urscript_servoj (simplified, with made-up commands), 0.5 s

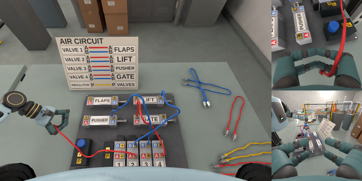R joints -30 64 52 85 148 -105 14, 341 -434 1215, 23 96 -18, 97 -24 0, 33, tips 19 -25 110, 19 25 109, -19 25 109, -19 -25 109. L joints -22 63 1 101 101 -80 -13, 307 316 893, -16 -63 -76, -97 24 0, 0, tips 19 4 107, 19 -5 106, -19 -4 107, -19 5 107. Torso joints 793. Base. Head 0 57. Camera 122 -1 1480, 54 0 -84, 0 -100 0
right: servoj([-0.5247, 1.1106, 0.9081, 1.4892, 2.5847, -1.8248, 0.2412])
right: rq_move(179)
right: set_thumb([0.019, -0.025, 0.110])
right: set_index([0.019, 0.025, 0.109])
right: set_middle([-0.019, 0.025, 0.109])
right: set_ring([-0.019, -0.025, 0.109])
left: servoj([-0.3763, 1.1061, 0.0107, 1.7646, 1.7664, -1.4040, -0.2296])
left: rq_move(255)
left: set_thumb([0.019, 0.004, 0.107])
left: set_index([0.019, -0.005, 0.106])
left: set_middle([-0.019, -0.004, 0.107])
left: set_ring([-0.019, 0.005, 0.107])
set_torso([0.793])
set_base([0.000, 0.000, 0.0000])
set_head([0.0000, 0.9966])

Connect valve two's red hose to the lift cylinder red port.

right: set_index([0.019, 0.026, 0.109])
right: set_middle([-0.019, 0.026, 0.109])
right: set_ring([-0.019, -0.026, 0.110])
left: servoj([-0.4683, 1.1597, 0.0268, 1.8717, 1.5916, -1.2851, -0.1218])
left: rq_move(190)
left: set_thumb([0.019, 0.023, 0.111])
left: set_index([0.019, -0.026, 0.112])
left: set_middle([-0.019, -0.027, 0.112])
left: set_ring([-0.019, 0.026, 0.112])
set_head([-0.0022, 0.9956])
